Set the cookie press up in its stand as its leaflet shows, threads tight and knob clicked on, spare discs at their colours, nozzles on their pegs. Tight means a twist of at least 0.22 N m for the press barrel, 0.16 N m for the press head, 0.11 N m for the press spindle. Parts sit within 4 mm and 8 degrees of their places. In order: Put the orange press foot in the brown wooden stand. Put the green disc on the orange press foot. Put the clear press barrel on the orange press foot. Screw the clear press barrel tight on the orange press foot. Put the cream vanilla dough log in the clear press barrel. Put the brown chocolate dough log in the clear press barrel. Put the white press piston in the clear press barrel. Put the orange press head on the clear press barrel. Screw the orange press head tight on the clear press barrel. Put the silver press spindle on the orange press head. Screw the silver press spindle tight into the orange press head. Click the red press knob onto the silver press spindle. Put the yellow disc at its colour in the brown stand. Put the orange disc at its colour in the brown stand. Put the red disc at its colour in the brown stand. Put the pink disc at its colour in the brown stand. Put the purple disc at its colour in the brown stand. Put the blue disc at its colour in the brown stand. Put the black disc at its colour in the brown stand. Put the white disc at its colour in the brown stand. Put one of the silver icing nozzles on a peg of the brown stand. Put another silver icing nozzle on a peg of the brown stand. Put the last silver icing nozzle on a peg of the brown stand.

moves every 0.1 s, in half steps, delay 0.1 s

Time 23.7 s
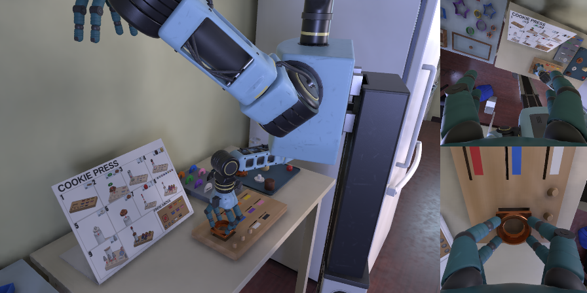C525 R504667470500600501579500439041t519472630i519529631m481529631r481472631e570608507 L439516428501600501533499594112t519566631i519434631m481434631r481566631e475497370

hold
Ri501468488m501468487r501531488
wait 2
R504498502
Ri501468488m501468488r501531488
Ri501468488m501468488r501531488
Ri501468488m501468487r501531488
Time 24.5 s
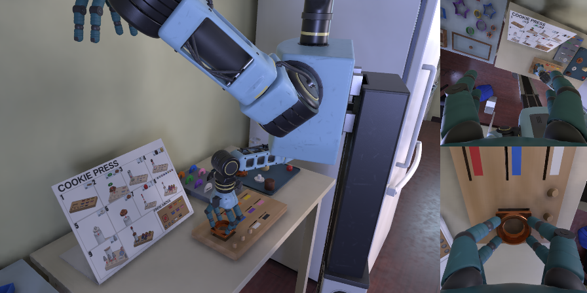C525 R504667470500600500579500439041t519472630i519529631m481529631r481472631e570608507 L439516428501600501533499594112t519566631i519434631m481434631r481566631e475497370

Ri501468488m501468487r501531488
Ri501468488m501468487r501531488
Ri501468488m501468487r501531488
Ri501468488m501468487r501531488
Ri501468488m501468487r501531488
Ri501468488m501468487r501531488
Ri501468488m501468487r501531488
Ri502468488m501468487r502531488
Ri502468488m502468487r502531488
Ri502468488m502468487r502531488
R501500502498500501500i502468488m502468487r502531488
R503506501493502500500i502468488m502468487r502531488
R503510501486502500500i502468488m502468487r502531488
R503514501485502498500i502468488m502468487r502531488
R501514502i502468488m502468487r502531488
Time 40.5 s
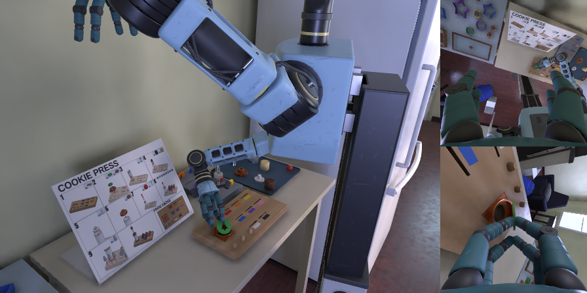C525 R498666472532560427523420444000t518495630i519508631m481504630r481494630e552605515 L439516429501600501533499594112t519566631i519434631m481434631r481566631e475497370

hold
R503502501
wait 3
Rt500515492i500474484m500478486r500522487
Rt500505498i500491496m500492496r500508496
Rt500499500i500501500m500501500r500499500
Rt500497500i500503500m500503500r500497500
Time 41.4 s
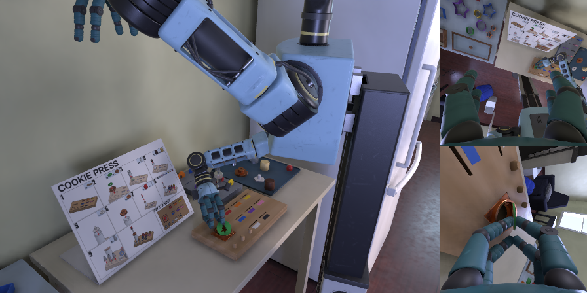C525 R498667472532560427523420444000t518495631i519509631m481505630r481494630e551605515 L439516429501600501533499594112t519566631i519434631m481434631r481566631e475497370

Rt500496500i500504500m500504500r500497500
hold
hold
Rt500498500i500500499m500503500r500499500
Rt500498500r500498500
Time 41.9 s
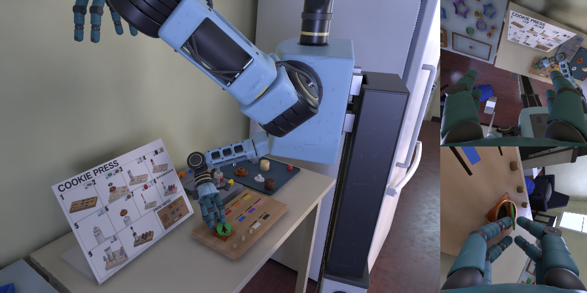C525 R498667472532560427523420444006t518490631i519513631m481509630r481490630e551605515 L439516429501600501533499594112t519566631i519434631m481434631r481566631e475497370

Ri500499500m500502501r500498501
Rm500502501
Rt500499500
hold
hold
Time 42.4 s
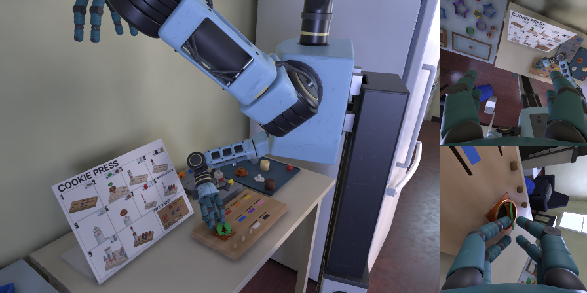C525 R498667472532560427523420444008t518488631i519512631m481512631r481488631e551605515 L439516429501600501533499594112t519566631i519434631m481434631r481566631e475497370

hold
hold
R494496520
R487490539
R480482555
R479472560
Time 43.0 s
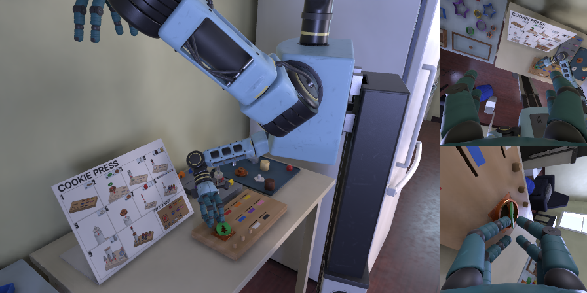C525 R497667475532560427523420444008t518488631i519512631m481512631r481488631e550605516 L439516428501600501533499594112t519566631i519434631m481434631r481566631e475497370

R484454569
R492436578
R501426589508502502500e518478567
R514424598517506501500e532466589
R524430603528510499500e545458594
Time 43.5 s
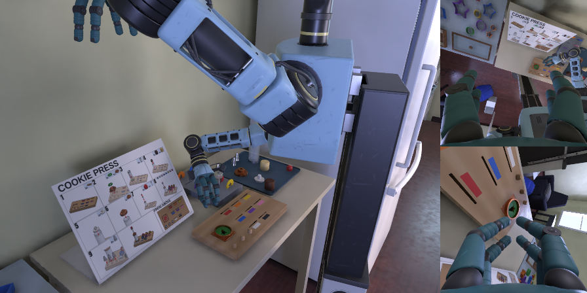C525 R494656490531562428523421443008t518488631i519512631m481512631r481488631e550602525 L439516429501600501533499594112t519566631i519434631m481434631r481566631e475497370

R534436606535514499500e553448596
R537448604539516499500e558446584
R539456600540516501500
R540464593542518502500
R539468589542518502500
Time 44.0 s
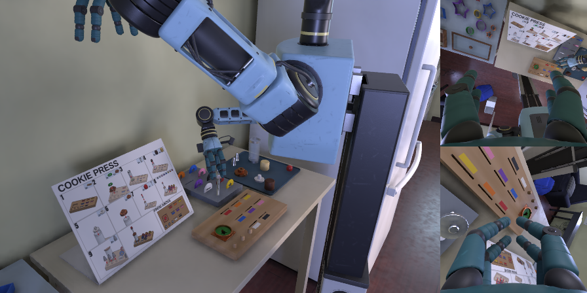C525 R500644514523579444516440422008t518488631i519512631m481512631r481488631e562591545 L439516429501600501533499594112t519566631i519434631m481434631r481566631e475497370

R540470586541518505500
R543472587541520505500
R545476590540520508500
R547480593540522508500
R548484595539520509500e567436520
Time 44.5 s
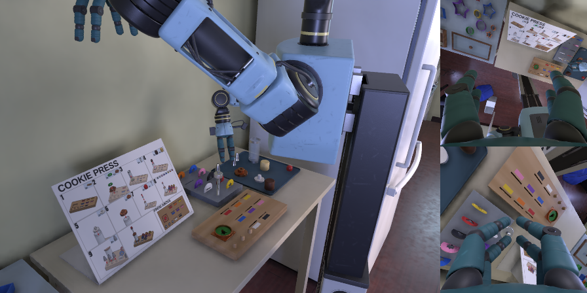C525 R508638535513594469505468405008t518488631i519512631m481512631r481488631e577578555 L439516429501600501533499594112t519566631i519434631m481434631r481566631e475497370

R550486599537520510500e565442509
R548490607535520511500e567454498
R547492617534518512500e559468489
R551492624524512508500e550484483
R555490626514508503500e537494484
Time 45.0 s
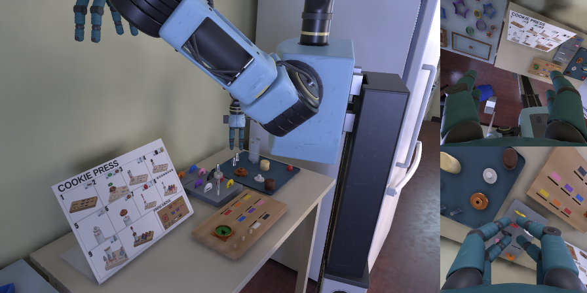C525 R518635558501600494491494401008t518488631i519512631m481512631r481488631e592566556 L439516429501600501533499594112t519566631i519434631m481434631r481566631e475497370

R560494625
R559500624
R556506623
R554508620
R552508616
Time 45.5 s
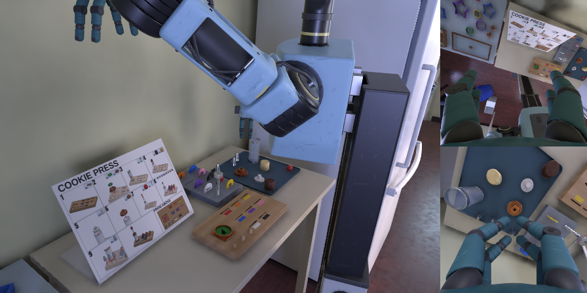C525 R529635586499600499488499401008t518488631i519512631m481512631r481488631e597565554 L439516429501600501533499594112t519566631i519434631m481434631r481566631e475497370

R550510610
R546516599
R540524586
R530530564
R522532543
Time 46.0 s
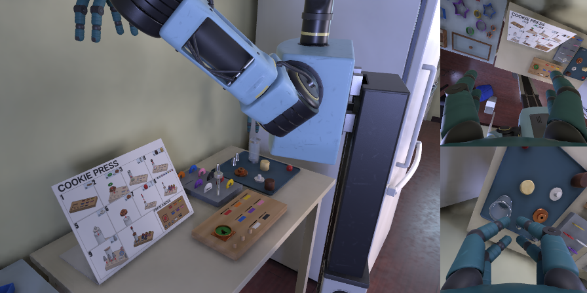C525 R539638610500600499488499401008t518488631i519512631m481512631r481488631e591563558 L439516429500600501533499594112t519566631i519434631m481434631r481566631e475497370

R514524522
hold
R504504500
hold
hold
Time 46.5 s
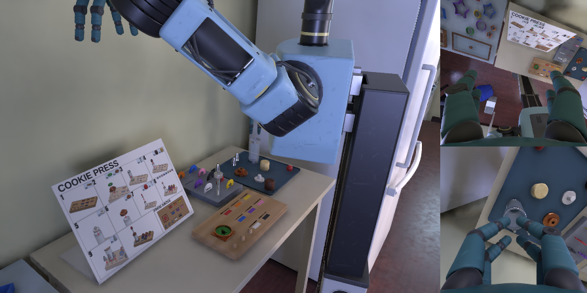C525 R542643616500600500488500401008t518488631i519512631m481512631r481488631e587564560 L439516429501600501533499594112t519566631i519434631m481434631r481566631e475497370

hold
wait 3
R501496494
hold
hold
hold
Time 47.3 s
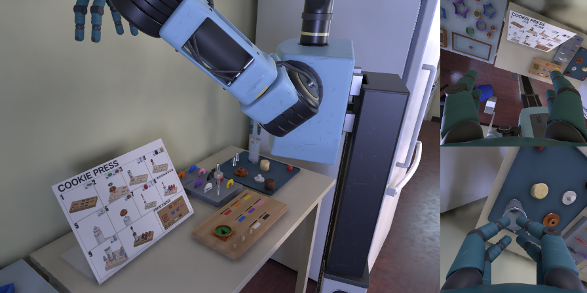C525 R542643616500600500488500401008t518488631i519512631m481512631r481488631e587564559 L439516429501600501533499594112t519566631i519434631m481434631r481566631e475497370

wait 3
Rt500488500i500512500m500512500r500488500
Rt500477500i500524500m500524500r500476500
Rt500476500i500524500m500524500r500475500
hold
hold
Rt500498500
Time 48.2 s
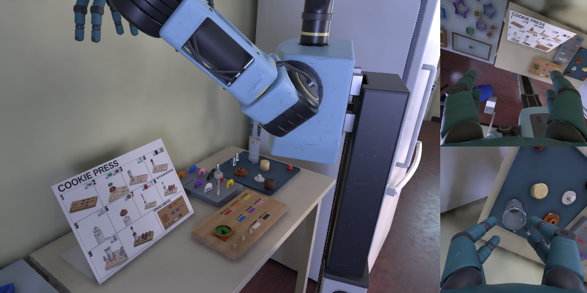C525 R542643616500600500488500401053t518464631i519534632m481534632r481466632e587564559 L439516429501600501533499594112t519566631i519434631m481434631r481566631e475497370

Rr500499500
hold
R502510496i500501500
R506532494
R506550491
R505554492
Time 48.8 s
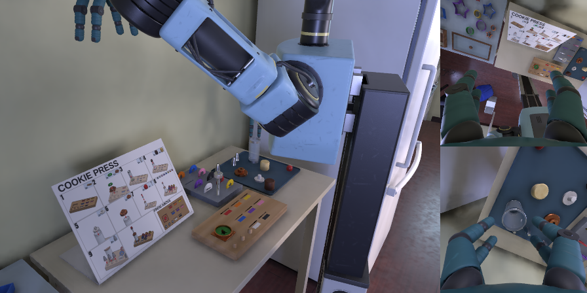C525 R542645616500600500488500401059t518462631i519537631m481537631r481463631e586565559 L439516429501600501533499594112t519566631i519434631m481434631r481566631e475497370

R503548493
R503542493
R504532495
R503520498
hold
